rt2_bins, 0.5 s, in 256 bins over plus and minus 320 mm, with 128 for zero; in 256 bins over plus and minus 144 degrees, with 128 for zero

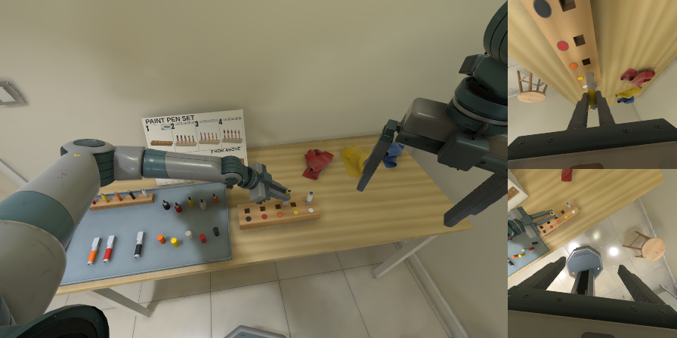R 394 -200 488, -1 0 -100, -34 -94 0, 128. L 615 -11 144, 29 -67 -68, 95 27 14, 19. Base. Camera 134 14 808, 65 13 -75, 19 -98 0

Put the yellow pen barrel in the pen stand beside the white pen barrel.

0 128 128 128 128 128 128 0 131 124 121 126 131 129 255 128 128 128
